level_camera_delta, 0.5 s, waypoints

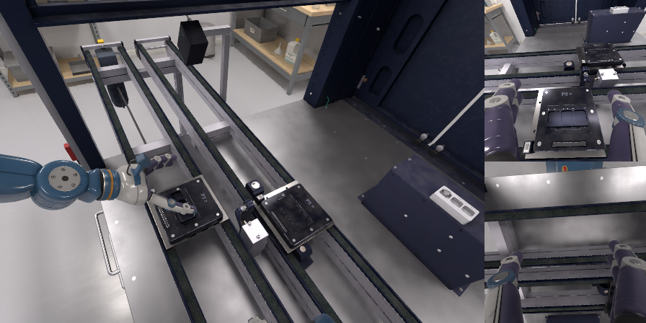R 100 490 -4, 0 100 0, -52 0 86, 126, tips 0 -75 146, 12 74 147, -12 74 147. L -101 480 343, 72 52 46, 48 10 -87, 126, tips 0 75 145, 12 -74 146, -12 -74 146. Camera 759, 8 74 66, 99 -11 0

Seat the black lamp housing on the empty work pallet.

done
